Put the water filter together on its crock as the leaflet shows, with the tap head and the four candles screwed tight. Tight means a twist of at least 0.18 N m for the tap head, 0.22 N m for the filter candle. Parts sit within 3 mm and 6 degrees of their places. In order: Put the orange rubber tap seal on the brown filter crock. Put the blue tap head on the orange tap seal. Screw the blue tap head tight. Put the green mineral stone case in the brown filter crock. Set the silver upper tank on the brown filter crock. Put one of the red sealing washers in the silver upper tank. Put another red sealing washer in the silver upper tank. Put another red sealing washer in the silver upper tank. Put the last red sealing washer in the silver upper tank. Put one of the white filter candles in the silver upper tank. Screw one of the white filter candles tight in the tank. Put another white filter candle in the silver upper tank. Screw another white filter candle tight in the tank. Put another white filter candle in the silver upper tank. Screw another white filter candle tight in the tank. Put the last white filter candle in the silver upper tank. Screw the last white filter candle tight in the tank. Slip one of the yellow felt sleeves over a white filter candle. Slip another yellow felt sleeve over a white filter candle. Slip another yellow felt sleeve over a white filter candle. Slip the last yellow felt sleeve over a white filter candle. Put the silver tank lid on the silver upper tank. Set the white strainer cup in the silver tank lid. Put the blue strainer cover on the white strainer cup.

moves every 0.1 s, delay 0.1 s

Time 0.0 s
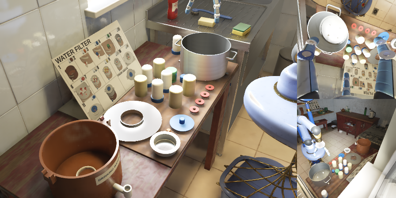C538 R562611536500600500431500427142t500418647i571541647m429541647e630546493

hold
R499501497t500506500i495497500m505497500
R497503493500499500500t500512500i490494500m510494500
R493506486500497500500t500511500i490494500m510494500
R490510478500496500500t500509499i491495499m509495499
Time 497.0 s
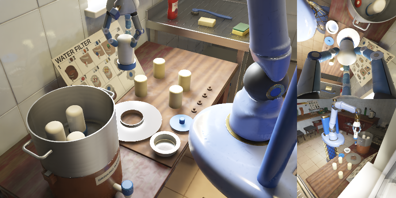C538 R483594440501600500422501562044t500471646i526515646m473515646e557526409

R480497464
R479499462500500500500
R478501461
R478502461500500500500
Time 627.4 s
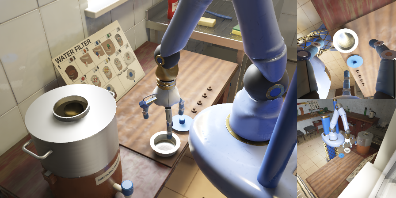C538 R514665429501600500488501599124t500430647i561535647m440535647e545531408

R501523499
R500518500500501501500
R500514500
R501511500500500500500
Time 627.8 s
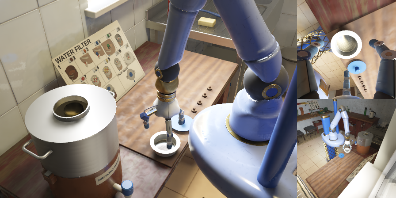C538 R514675429501600500489500599124t500430647i561535647m440535647e535536412

R501508500
R500505500
hold
hold
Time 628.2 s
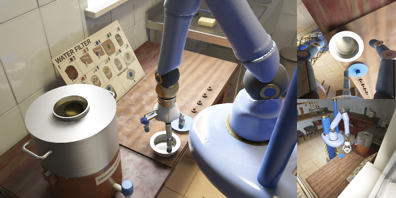C538 R514679429501600500489500599124t500430647i561535647m440535647e531539415

hold
R499501500
R499503499
R499505499
R499506499
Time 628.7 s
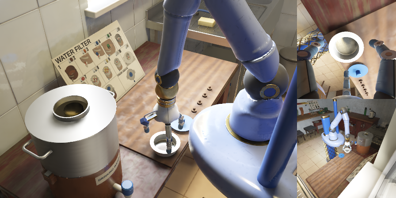C538 R514680428501600500489500599124t500430647i561535647m440535647e530539416

R500507499
R500508498
R500508499
R500508499
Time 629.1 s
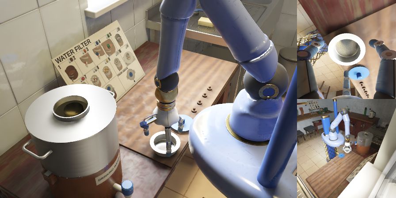C538 R514683428501600500489500599124t500430647i561535647m440535647e528541418

R500508500
R500508500
R500507501
R501505501
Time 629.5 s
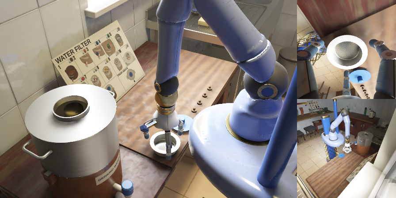C538 R514687428501600500489500599124t500430647i561535647m440535647e525544421

R501504501
hold
hold
hold
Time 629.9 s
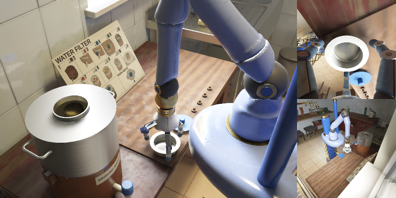C538 R514689428501600500489500599124t500430647i561535647m440535647e523546423

Rt500505500i498499500m502499500
Rt500507500i497498500m503498500
Ri497498500m503498500
Rt500502500i496498500m504498500
Ri496498500m504498500
Ri496498500m504498500
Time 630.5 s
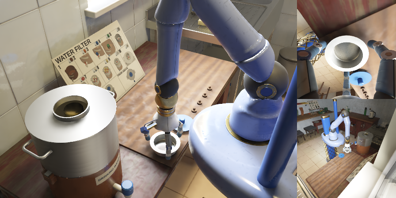C538 R514689428501600500489500599113t500436647i556532647m444533647e524546424

Rt500502500i496498500m504497500
Rt500503500i496498500m504497500
Rt500503500i496498500m504497500
Rt500503500i496498500m504498500
Rt500499500i499499500m501499500
Rt500503500i495497500m506497500
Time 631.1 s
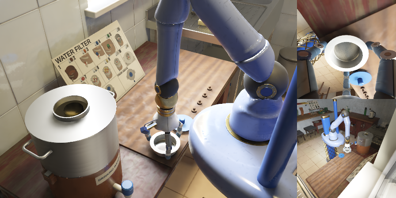C538 R514689428501600500489500599105t500439647i552530647m448530647e524546424

Rt500507500i490494500m510494500
Rt500508500i489494500m511494500
hold
Ri491495500m509495500
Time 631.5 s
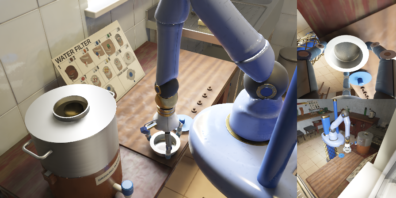C538 R514689428501600500489500599101t500440647i550529646m450528646e524546424

hold
R500499500
R500497500
R500495500
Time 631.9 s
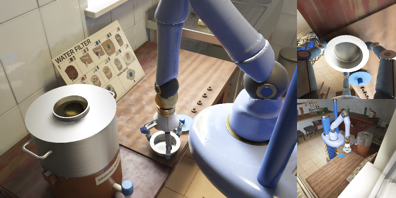C538 R514689428501600500489500599101t500440647i550529646m450528646e524546423

R500493500
R500491499
R500489500
R499488501
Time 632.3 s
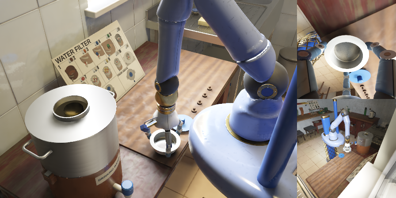C538 R514686428501600500489500599101t500440647i550529646m450528646e526543421

R499489501
R499490501
R499493501i492495501m508494501
R500496501
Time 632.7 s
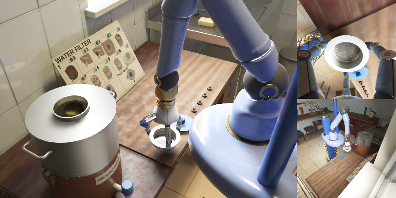C538 R513681428500600500489500599101t500440647i550529646m450528646e530540416

R500498501
hold
hold
R499495501
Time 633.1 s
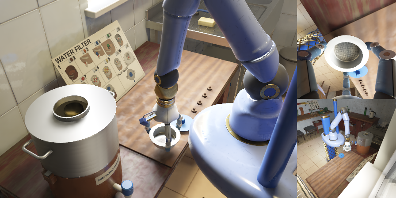C538 R513680428501600500489500599101t500439647i550528647m450528647e530539415

R498488501
R498480501500499500500i493494500m508494500
R498474502
R497466502500499500500
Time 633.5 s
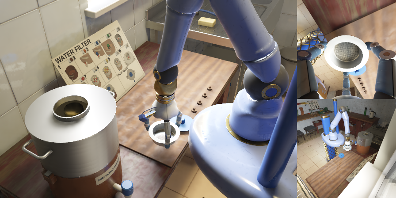C538 R513675429500600500488500599101t500439647i550528647m450528647e535536412

R496460502500499500500
R496457503500499499500
R495457503500499499500
R494458503500498499500
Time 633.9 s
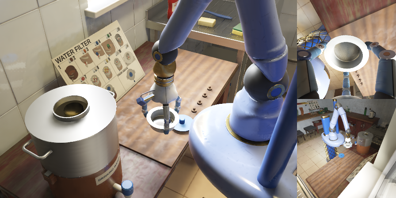C538 R511658430500600499486501599100t500439647i550528647m450527647e551528407

R494459503
R494460504500499499500
R494461505500498499500
R492460504
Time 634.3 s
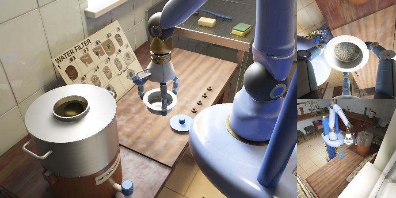C538 R509640431500600499484501599100t500439647i550527647m450527647e567525410

R491459503500499499500
R490460503500498499500
R489460503
R486461502499498499500
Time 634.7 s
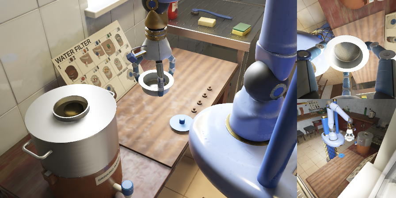C538 R505622433501600499481501598100t500439647i550527647m450527647e575524412

R482464499499498499500
R477470493500498500500
R473475487500498500500
R470486484499498499500
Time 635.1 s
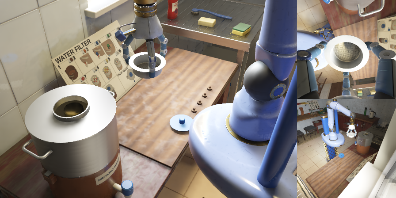C538 R498607432501600499479502598100t500439647i550527647m450527647e573524412

R468495482499498499500
R468499479500498500500
R470500478
R471501478499499501500e474507485
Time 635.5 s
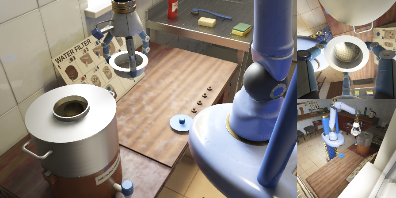C538 R484603424503600498476502597100t500439647i550527647m450527647e561525407

R470502478e473509485
R468503477500499500500
R467503479500499500500
R468503479499498501500t500508501m507494500
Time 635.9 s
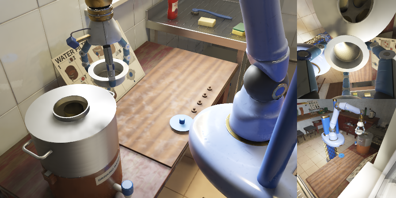C538 R471603414503600498475503597100t500439647i550527647m450527647e549530401

R469503479
R470502479500499501500
R470502480
R473504483499499500500
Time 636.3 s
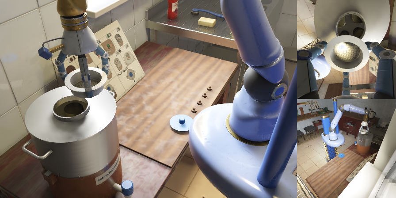C538 R457605404503600498473503596100t500440647i549527647m450527647e536536396

R477508486
R486511491
R495511496
R500509499500499501500
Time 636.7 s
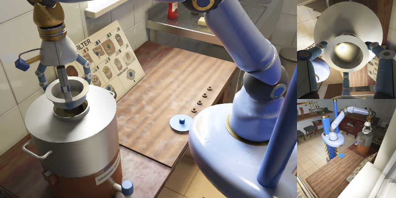C538 R448608398504600497472504596100t500440647i549527647m450527647e527543394

R501508500
R500505500
R500503500
hold
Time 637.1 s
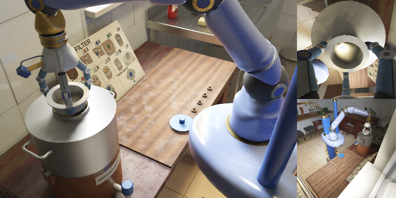C538 R447611398503600497471504596100t500440647i549527647m450527647e527543393

R500500501
hold
hold
R501500500
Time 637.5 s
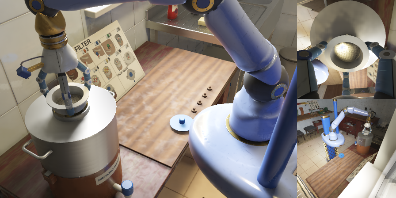C538 R447612398503600497471504596100t500440647i549527647m450527647e527543393

hold
R501501501
R501503501
R501504500
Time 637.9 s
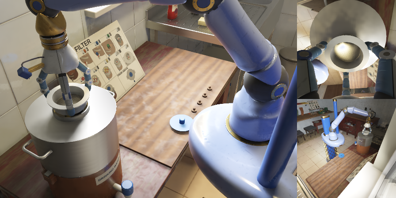C538 R448613398503600497471504596100t500440647i549527647m450527647e527543393

R501505499
R500508500
R500509501
R500508500t500511499i491494499m510493499
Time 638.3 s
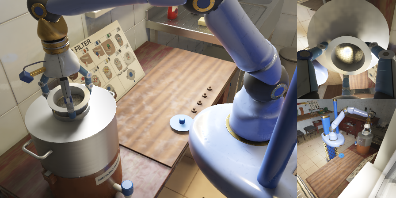C538 R448616398503600497471504596093t500443647i547526647m453524647e527543393

R500506500t500511499i491493499
R500506500t500509499i488495499m511497499
R500506501
R500507501
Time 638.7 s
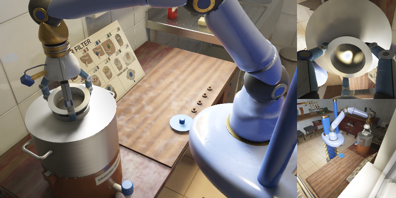C538 R448617398502600497471503596089t500445647i546525646m455523646e527543393

R499507501
R499507501
hold
R499507501
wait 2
R500506501
hold
R500505501
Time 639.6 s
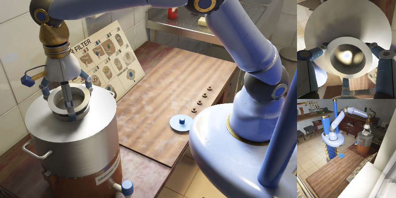C538 R448618398502600498471503596089t500445646i545525646m455523646e527543393

R500503501
R500502501
R501501501
hold
R501501500
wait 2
Rt500505500i492497500m508497500
Rt500502500i497499500m503499500
Rt500499500i501500500m499500500
Rt500499500i501500500m499501500
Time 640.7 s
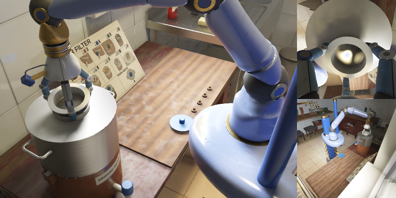C538 R448617398502600497471503596091t500445646i547526646m455524646e527543393

R500501501t500498500i501501500m498501500
Rt500498500i502501500m498501500
Rt500494500i505503500m494504500
Ri505504501m494504500
Rt500497500m496504500
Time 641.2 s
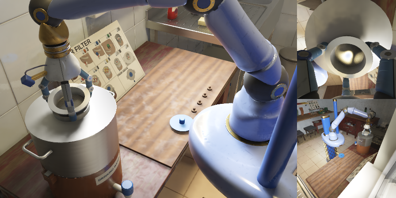C538 R448618398503600497471503596098t500441646i550527646m452526646e527543393

Ri500501501
hold
R500498500
R500497500501500501500
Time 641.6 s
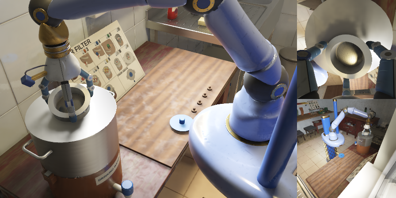C538 R448618398503600497471503596106t500438646i553530647m448529646e527543393

R500496501502500501500
R500496501503500501500
R500496501503500501500t500501500
R500496501503500500500
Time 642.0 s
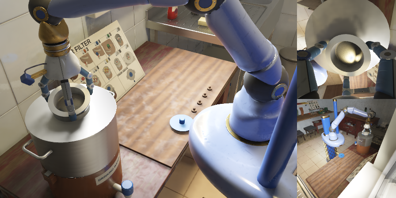C538 R448616398501600500471501596105t500438646i552530647m448530646e528543392

R499496501503500500500
R499497501502500501500
R500497501502500501500
R501496501502500501500
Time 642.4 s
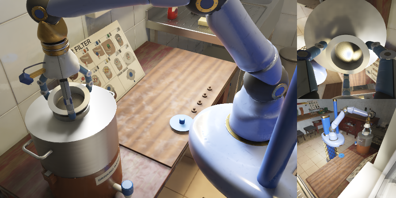C538 R447615398501600504471497596105t500438646i552530647m448530646e528542391

R500497500502500500500
R500498501
R500499501501500500500t500501500
hold
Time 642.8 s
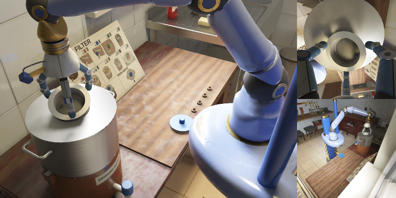C538 R448613399500600506471494596105t500439646i552530647m448530646e529542391

Rt500501500
hold
Rt500498500i502502500m497502500
R500499500t500492500i507505500m493505500
Rt500490500i509505500m491506500
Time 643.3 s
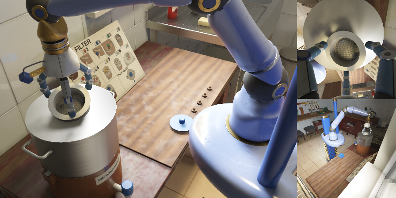C538 R448613399500600507471493596107t500438646i553531647m446530647e529542391

hold
hold
hold
hold
hold
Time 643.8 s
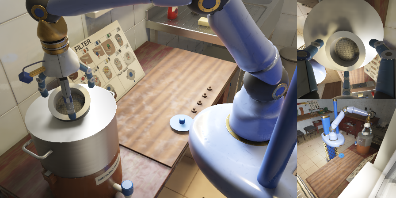C538 R448613399500600507471493596125t500429646i561535647m439536647e529542391

R500499500
hold
R501498500500499500500
R501496499502493500500
R501495498504487500500e503499493
R500495496505485500500e503499492
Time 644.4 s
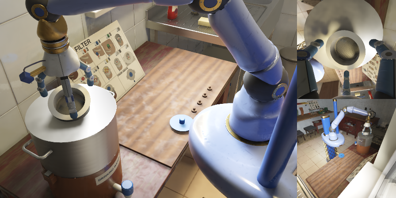C538 R448612399499600509464492593125t500429646i561535647m439536647e529542391

R501496495506485499500
R501497497506485499500
R501497498506485499500
R501497497506484498500
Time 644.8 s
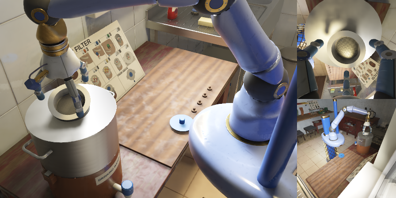C538 R448610397497599517444485581125t500429646i561535647m439536647e531541388

R501498497506484497500
R500499497506485497500
R500500497506485497500
R501500497506485497500
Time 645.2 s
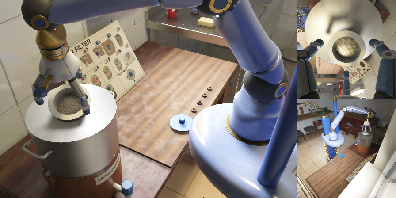C538 R448610396496597525426480564125t500429646i561535647m439536647e532541386

R501501498506485497500
R500501497506486497500
R500502497506486496500
R500503498506486496500
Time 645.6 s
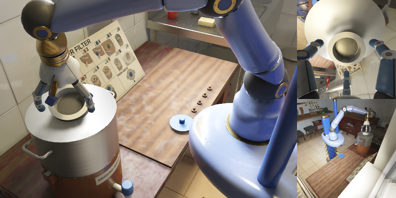C538 R449610395494594533412479544125t500429646i561535647m439536647e533541385

R500505499505487496500
R500507501503492497500
R500507503
R500506504
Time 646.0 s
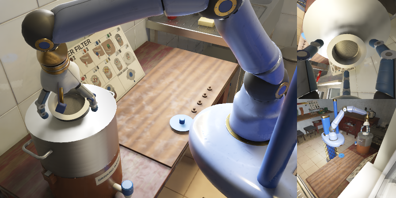C538 R449613395494592538406482528125t500429646i561535647m439536647e532542384

R500505504
R500504502
R499503500
R500501500
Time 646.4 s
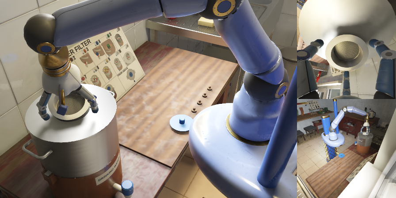C538 R449615397494592538406482529125t500429646i561535647m439536647e532542384

hold
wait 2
Rt500506500i498499500m502498500
R500500500t500508500i496498500m504497500
Rt500506500m504497500
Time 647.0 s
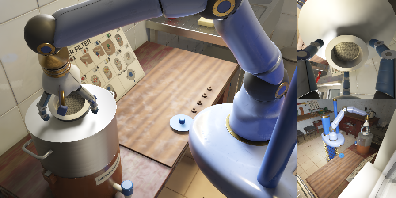C538 R449615397494592538406482529124t500431646i561535647m439535647e532542384

Rt500502500i496498500m505498500
Ri496498500m505498500
Ri496498500m505498500
Rt500502500i496498500m505497500
